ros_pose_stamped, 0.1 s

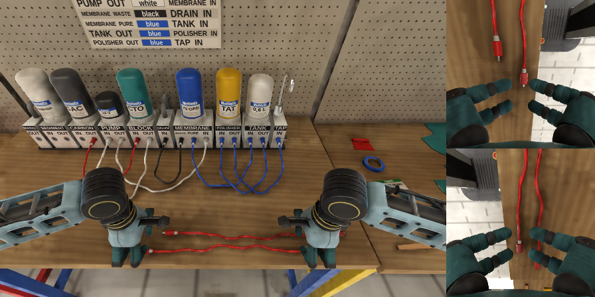R 327 -208 44, 0 1 -100, 100 -1 0, 22, tips 19 -19 109, 19 19 109, -19 19 109, -19 -19 109. L 330 199 46, 0 0 -100, -100 1 0, 22, tips 19 19 109, 19 -19 109, -19 -19 109, -19 19 109. Base. Head 0 45. Camera 133 -5 570, 71 0 -71, 0 -100 0
right_pose: {position: {x: 0.3269, y: -0.2083, z: 0.0438}, orientation: {x: -0.711, y: -0.703, z: -0.001, w: 0.003}}
right_gripper: {position: 0.0219}
right_thumb: {thumb_x: 0.0186, thumb_y: -0.0191, thumb_z: 0.1091}
right_index: {index_x: 0.0186, index_y: 0.0190, index_z: 0.1093}
right_middle: {middle_x: -0.0186, middle_y: 0.0190, middle_z: 0.1089}
right_ring: {ring_x: -0.0186, ring_y: -0.0190, ring_z: 0.1092}
left_pose: {position: {x: 0.3298, y: 0.1994, z: 0.0457}, orientation: {x: -0.704, y: 0.711, z: 0.001, w: 0.002}}
left_gripper: {position: 0.0217}
left_thumb: {thumb_x: 0.0186, thumb_y: 0.0188, thumb_z: 0.1089}
left_index: {index_x: 0.0186, index_y: -0.0191, index_z: 0.1095}
left_middle: {middle_x: -0.0186, middle_y: -0.0188, middle_z: 0.1094}
left_ring: {ring_x: -0.0186, ring_y: 0.0189, ring_z: 0.1091}
base: {forward: 0.0000, left: 0.0000, turn_left: 0.000}
head: {pan: -0.001, tilt: 0.785}

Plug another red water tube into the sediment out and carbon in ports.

right_pose: {position: {x: 0.3272, y: -0.2071, z: 0.0440}, orientation: {x: -0.711, y: -0.703, z: 0.001, w: 0.002}}
right_gripper: {position: 0.0220}
right_thumb: {thumb_x: 0.0186, thumb_y: -0.0192, thumb_z: 0.1090}
right_index: {index_x: 0.0186, index_y: 0.0187, index_z: 0.1091}
right_middle: {middle_x: -0.0186, middle_y: 0.0191, middle_z: 0.1089}
right_ring: {ring_x: -0.0186, ring_y: -0.0194, ring_z: 0.1090}
left_pose: {position: {x: 0.3298, y: 0.2009, z: 0.0453}, orientation: {x: -0.704, y: 0.710, z: 0.000, w: 0.000}}
left_gripper: {position: 0.0216}
left_thumb: {thumb_x: 0.0186, thumb_y: 0.0184, thumb_z: 0.1088}
left_index: {index_x: 0.0186, index_y: -0.0186, index_z: 0.1094}
left_middle: {middle_x: -0.0186, middle_y: -0.0189, middle_z: 0.1093}
left_ring: {ring_x: -0.0186, ring_y: 0.0185, ring_z: 0.1090}
base: {forward: -0.0061, left: -0.0208, turn_left: -0.001}
head: {pan: 0.000, tilt: 0.782}
